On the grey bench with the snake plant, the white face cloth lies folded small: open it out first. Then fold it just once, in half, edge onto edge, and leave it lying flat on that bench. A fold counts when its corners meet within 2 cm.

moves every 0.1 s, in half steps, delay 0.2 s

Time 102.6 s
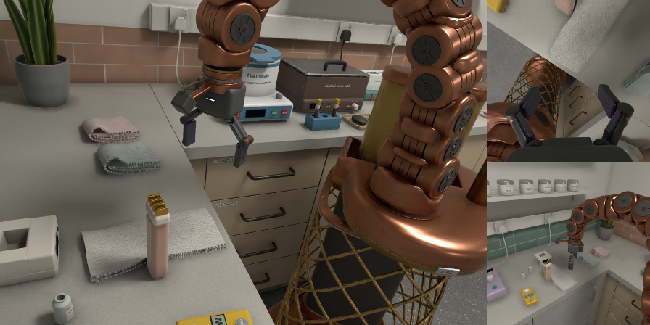C529 R500569389499600500415499553096e546480418

hold
hold
hold
hold
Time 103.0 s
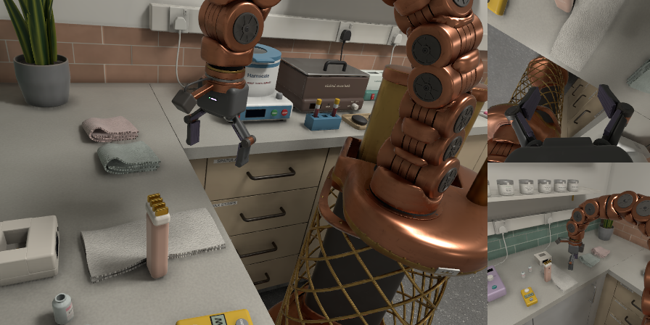C529 R501569389500600500416500554096e545480418

hold
hold
hold
hold
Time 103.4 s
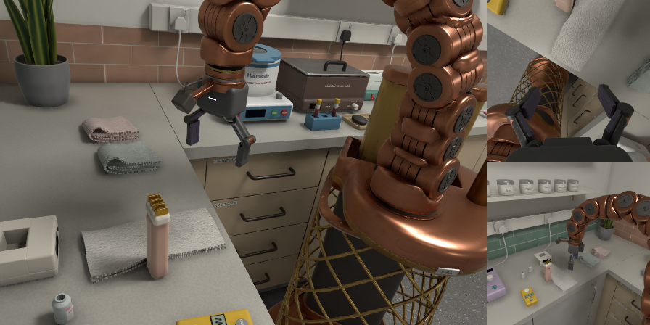C529 R501569389500600500416500554096e545480418

hold
hold
hold
hold
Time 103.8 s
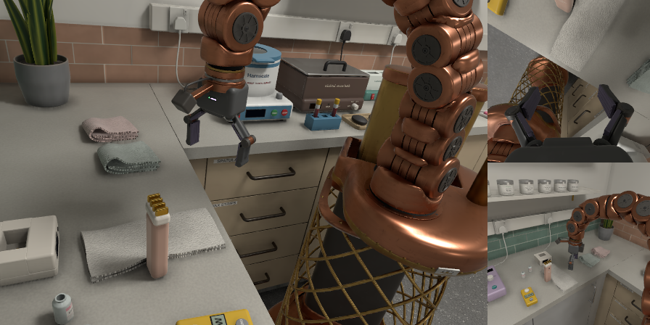C529 R501569389500600500416500553096e545480418

done
